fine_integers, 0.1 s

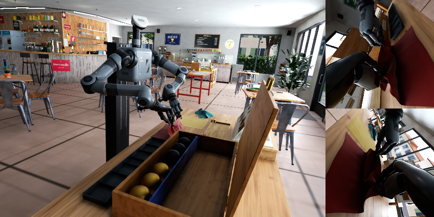R 473 -332 94, 52 -1 -86, 38 90 22, 0, tips 18 48 120, 24 55 124, 6 55 124, -14 43 57. L 479 -172 92, 51 -1 -86, -34 91 -22, 0, tips 17 -46 121, 24 -57 125, 6 -48 120, -14 -43 57. Base. Camera 848 -1445 495, -34 90 -26, 93 37 6
47262,-33237,9440,5886,25382,1486,0,1780,4773,11979,2420,5473,12388,560,5548,12380,-1356,4296,5676,47863,-17165,9247,-5393,25545,-1693,0,1677,-4572,12070,2442,-5737,12476,560,-4816,12037,-1359,-4321,5669,0,0,0

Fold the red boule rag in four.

45200,-33204,8501,5714,24621,1676,17,2191,7094,10617,2310,3849,11625,560,3952,11466,-1348,4305,5679,45675,-17178,8311,-5219,24785,-1827,0,2169,-7205,10555,2238,-3687,11554,560,-4024,11554,-1350,-4330,5671,7,0,0
